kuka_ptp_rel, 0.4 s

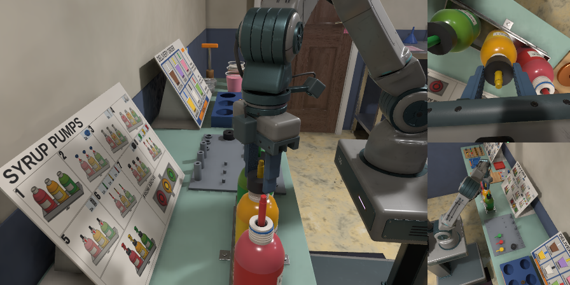R joints 5 35 65 98 -33 68 -146, 438 345 985, 0 1 -100, -55 83 1, 41. Torso joints 455. Camera 471 777 1265, 9 -89 -45, -100 -10 0

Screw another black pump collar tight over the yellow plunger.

PTP_REL {A1 -0.21, A2 0.36, A3 -0.35, A4 0.35, A5 -0.37, A6 -0.57, A7 0.24}
GRIP(31.3)
